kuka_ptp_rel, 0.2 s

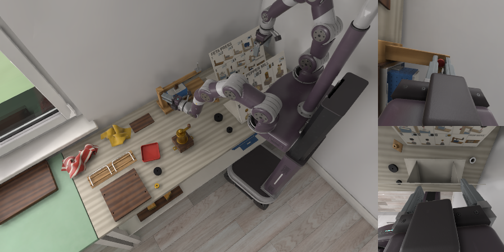R joints 6 2 22 119 0 37 -6, 352 -219 350, 0 0 -100, 0 -100 0, 94. L joints 11 73 45 49 2 -76 90, 649 309 170, 98 22 0, -1 1 100, 18. Torso joints 836. Base. Camera -148 788 1345, 39 -32 -86, -72 -69 -7

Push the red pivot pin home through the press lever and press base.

L: PTP_REL {A1 -0.26, A2 0.44, A3 -0.59, A4 -0.52, A5 0.27, A6 0.67, A7 -0.09}
L: GRIP(8.3)
